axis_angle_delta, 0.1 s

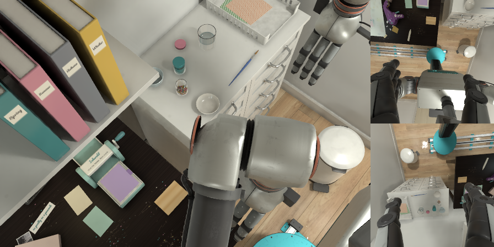R 407 -263 623, 0 0 -100, 0 100 0, 126, tips 0 -75 145, 23 74 147, 0 74 147, -23 74 147. L 318 107 673, 0 0 -100, 0 -100 0, 126, tips 0 76 145, 23 -74 147, 0 -74 147, -23 -74 147. Base. Camera 291 266 1293, 32 -26 -91, -73 -68 -6

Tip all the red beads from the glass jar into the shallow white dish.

stay
